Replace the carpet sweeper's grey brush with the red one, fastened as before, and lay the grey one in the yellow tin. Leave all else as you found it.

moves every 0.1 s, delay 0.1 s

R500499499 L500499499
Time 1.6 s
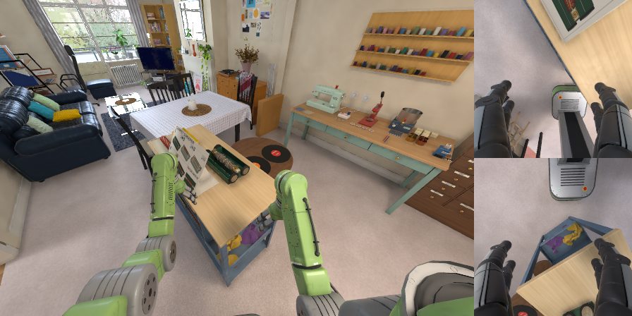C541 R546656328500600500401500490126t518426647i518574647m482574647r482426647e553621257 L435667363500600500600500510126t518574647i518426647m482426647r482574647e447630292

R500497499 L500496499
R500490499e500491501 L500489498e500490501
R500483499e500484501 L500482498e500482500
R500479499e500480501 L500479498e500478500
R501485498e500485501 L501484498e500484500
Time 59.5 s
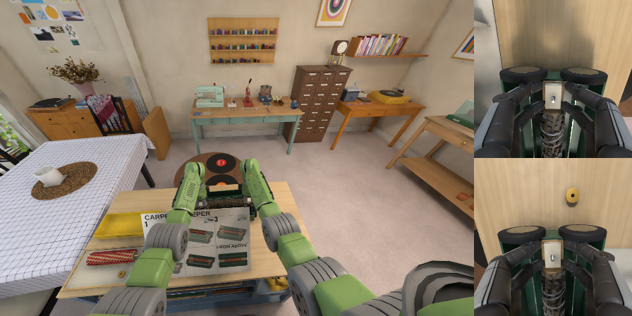C541 R520688380500600500510500401032t518475646i518524646m482522647r482477647e539621305 L459688373500600500490500599032t519525647i518476647m482479647r482521647e457618296

Rt500505499
Rt500501500i500497499m500498500r500502500 Lt500498500i500504499m500503500r500497500
Rt500499500i500501500m500502501r500498501 Lt500502501i500499501m500498501r500501501
Rt500498500i500502500m500503501r500497501 Lt500503501i500497501m500497501r500502501
Rt500497500i500502500m500504501r500496501 Lt500503500i500497500m500497500r500503500
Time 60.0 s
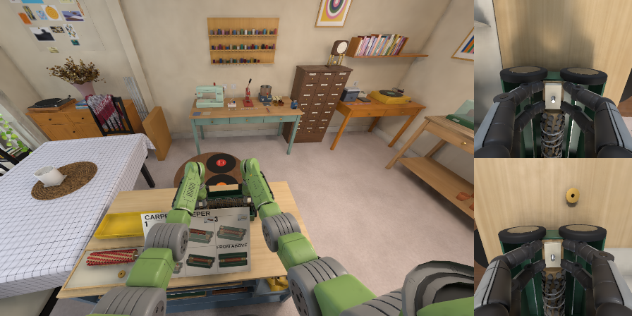C541 R520688380500600500510500401031t519476646i518523646m482520646r482480646e539621305 L459688374500600500490500599030t519523646i518477647m482480647r482520647e457618296

Rt500498500i500502500 Lt500504500i500497499m500497500r500504500
Rt500499500 Lr500504500
Rt500501500m500502500r500498500 Lt500501500r500504500
Lt500499500i500499500m500499500r500502500
R500498499r500499500
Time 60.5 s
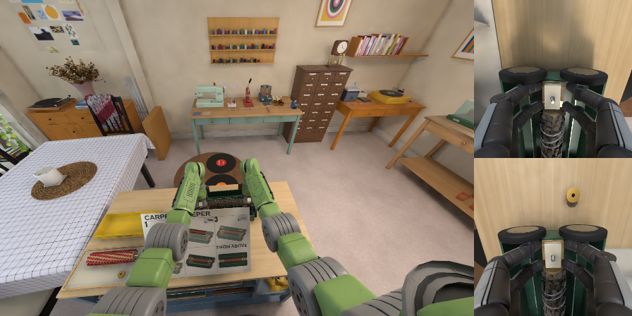C541 R520688380500600500510500401034t519475646i518525646m482524646r482476646e539621304 L459688373500600500490500599037t519527646i518474647m482476647r482525647e457618296

R500496499 L500498499
R499496499 L501498499m500497500r500501500
R498497498m500502500r500498500
Rt500499500 L502499498m500498500
Rm500502500 Lr500501500
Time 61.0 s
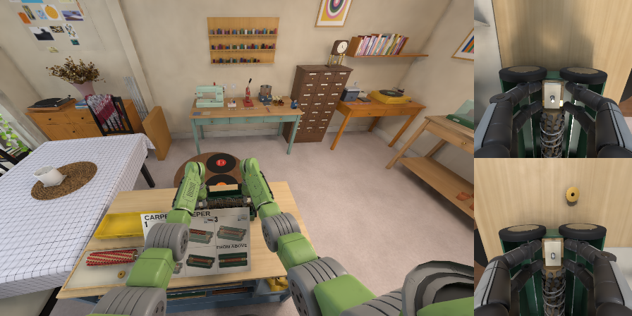C541 R520687380500600500510500401034t519475646i518525646m482525646r482474646e539621304 L459688373500600500490500599036t519526646i518474647m482474647r482526647e457618296

R500499499t500499501i500501501
Rt500501501i500500501m500499500r500501500 Li500501500m500501500r500499500
Rt500502500i500496499m500495499r500505499 Lt500496500i500506499m500506499r500494499
Rt500501500i500499500m500499500r500501500 Lt500499500i500501500m500501500r500499500
Rt500504499i500495499m500496499r500504499 Lt500497500i500505499m500506499r500495499
Rt500502500i500499501m500499501r500501501 Lt500495499i500508498m500508498r500493498
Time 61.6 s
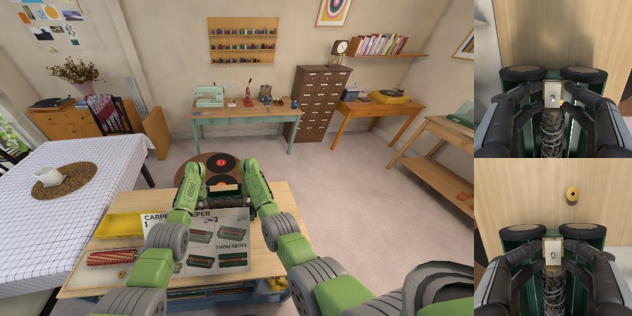C541 R520687380500600500511500401032t519476646i518524646m482523646r482476646e539621304 L460688373500600500490500599032t519524646i518476646m482477646r482523646e457618296

Rt500504501i500496501m500496501r500504501
Rt500499501i500501501 Lt500494498i500508498m500506498r500494498
Rt500499500i500501500m500495500r500505500 Lr500494499
Rm500494500r500506500 Lm500506499
Rt500503499i500497499m500498499r500502499 Lt500496499i500507498m500507498r500493498
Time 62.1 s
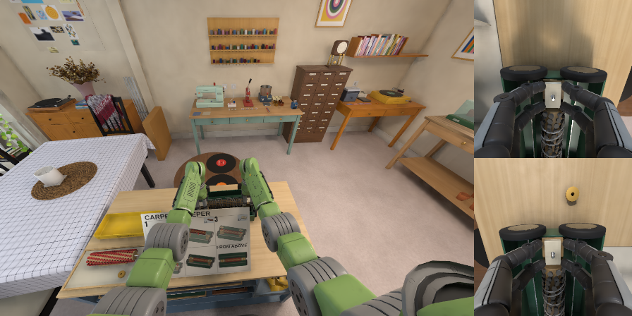C541 R520687380500600500511500401031t519477647i518523647m482519647r482480647e539620305 L460687373499600500490500599023t519520645i518481645m482481646r482519645e457618296

Rt500507498i500491497m500492497r500508497 Li500508498m500509497r500492497
Rt500511497i500485496m500487495r500513495 Lt500495499i500510498m500510497r500490497
Rt500511497i500485495m500484494r500516494 Lt500494499i500511497m500512496r500489497
R500499499 L500499499t500494498i500512496r500488496
R500497499t500507498m500484494 L500493499
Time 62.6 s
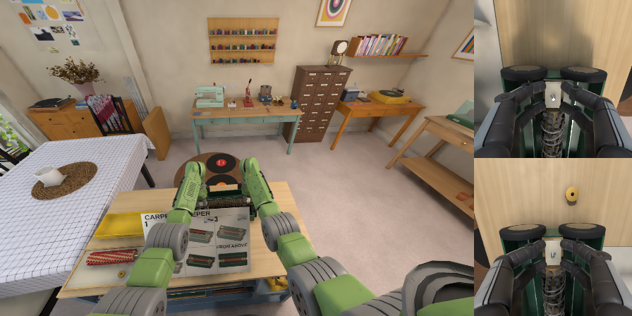C541 R520687380500600500510500401021t519482646i518519646m482519647r482482646e538620305 L460687374499600500490500599021t519519645i518481645m482481646r482519645e457618296

R500493499 L500484500
R499490499i500486495 L499474500
R499488498 L496471498
R500488497 L480475496500495500500
R500488498 L463484493500490500500
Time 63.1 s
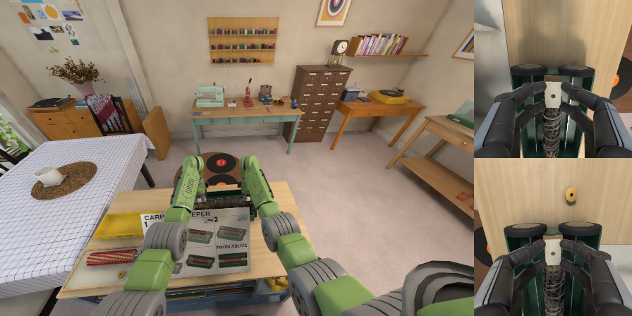C541 R519683379500600500510500401021t519482646i518518646m482519647r482482646e538620304 L456676373499600500487500599021t519519645i518482645m482481646r482519645e456615295

R500488499 L447493490499486500500
R500487499 L440497489499484500500
R503488499 L437499488500483500500
R507490500 L439498489500484500500
R510493500 L440498489500484501500
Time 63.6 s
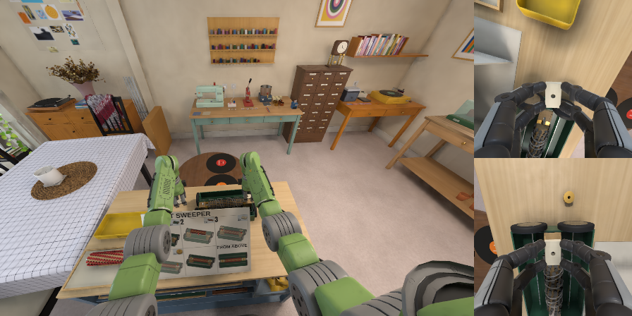C541 R521677380500600500511500401021t519481646i518518646m482519647r482482646e540618304 L427675368500600500461501592021t519519645i518482645m482481646r482519645e444616292

R513496500 L440498488500483501500
R514498500 L440500486500483501500
R514499500 L440500484500483501500
R514500499 L442500477500482501500
R515500499 L445499468500481500500
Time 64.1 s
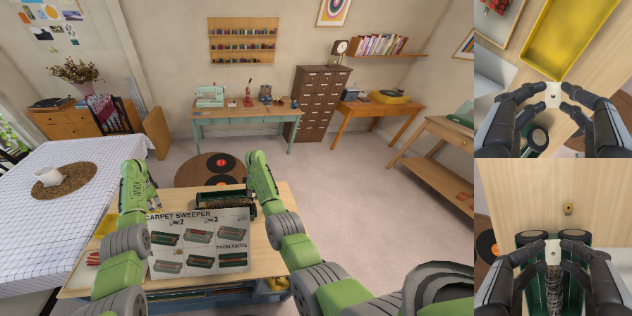C541 R527676380500600500511500401021t519481646i518518646m482519647r482482646e542619304 L396675361500600499435500576021t519519645i518482645m482481646r482519645e429614290

R515500500 L453500457500480500500
R514500500 L461500450500480501500
R514500499 L471502444500481501500e496512467
R515500499 L478503440499482501500
R515500500 L485504437499483500500
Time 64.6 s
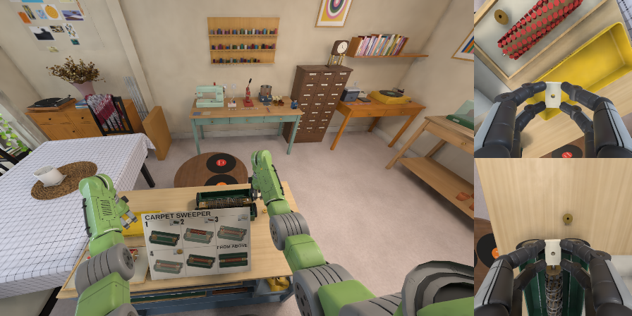C541 R534677381500600500510500401021t519481646i518518646m482519647r482482646e546619304 L377676336500600500413500550021t519519645i518482645m482481646r482519645e425620275

R514500500 L488504437499483500500
R514500501 L489505437499484500500
R514500501 L489505437499484500500
R514500501 L490510442499483500500
R515500500 L492517449499482500500
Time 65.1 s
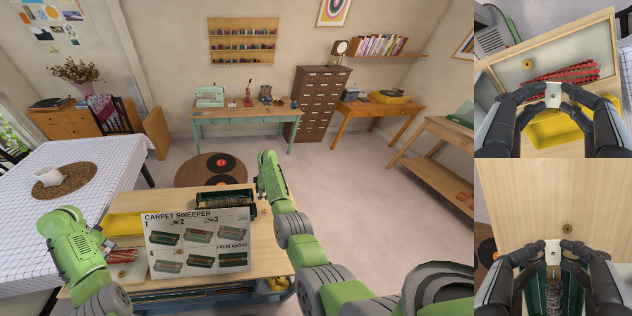C541 R541677382500600500511500401021t519481646i518518646m482519647r482482646e548619305 L370679305500600500402500522021t519519645i518482645m482481646r482519645e430628256

R514500500 L495529467499481499500
R512500501 L498538485499482500500
R510500501t500508496r500514495 L500537496499485500500
R508500501 L501531499500489500500
R506500499 L501522499500494501500
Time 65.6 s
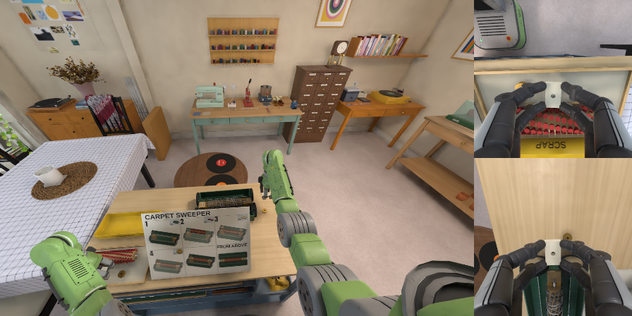C541 R546678383500600500511500401021t519482645i518518646m482519647r482482646e551619306 L369696296501600499400501494021t519519645i518482645m482481646r482519645e432635252

R504499499 L501515498t500495499i500508498m500509497r500491498
R503498498 L501507499t500498499i500503499m500503499r500497499
Lt500501500i500499500m500499500r500501500
Lt500501500i500499500
Lt500502500i500498500m500498500r500501500
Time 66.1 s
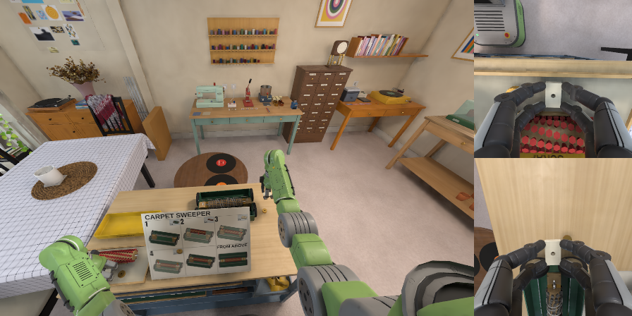C541 R547677383500600500510500401021t519481645i518518646m482519647r482482646e551619306 L369700296500600499400500492024t519521646i518480645m482480646r482520646e432636252

Lt500502500i500498500m500498500r500502500
Lt500503500i500497500m500497500r500503500
Li500496500m500496500r500504500
Lt500503500i500496500m500496500
Lt500502501i500497501r500503501
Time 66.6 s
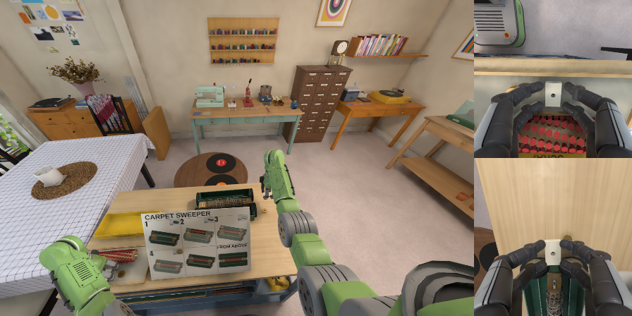C541 R547677383500600500510500401021t519481645i518518646m482519647r482482646e551619306 L369700296500600499400500492032t519524646i518476646m482476646r482524646e432636252

Lt500502501i500497501m500498501
hold
Lr500501500
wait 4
L501500499
hold
hold
L501489500500502500500m500499500
L500477500500505500500
L500462500500509500500
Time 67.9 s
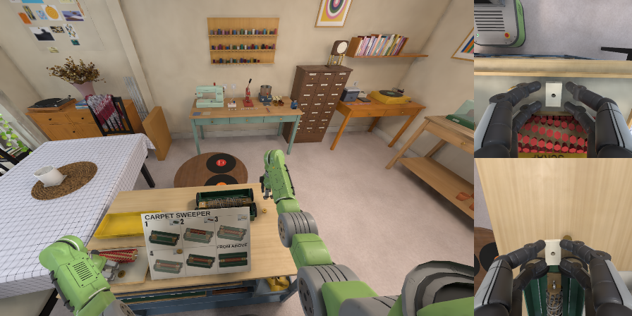C541 R547677383500600500510500401021t519481645i518518646m482519647r482482646e551619306 L369696296500600499400500495037t519526647i518473646m482473647r482527647e432635252

L502454501500511500500t500501500
L504455514500513500500
L507463530500515499500t500502500i500499500m500499500r500501500
L511477547500515499500t500501500
L513489556500513500500t500501500i500498500m500499500r500502500
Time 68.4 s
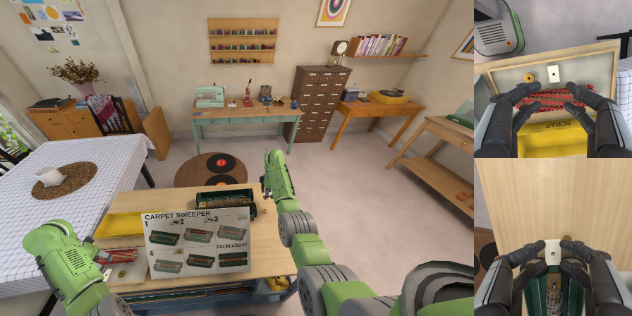C541 R547677383500600500511500401021t519481645i518518646m482519647r482482646e551619306 L371677308500600500402500519039t519528647i518473646m482472647r482527647e429627258

L514496560500512500500
L513496560500513500500t500501500i500498500m500499500r500502500
L514496559501513500500r500501500
R501499498 L517496558501513500500t500502500m500498500r500501500
L524495556501514500500i500499500r500501500
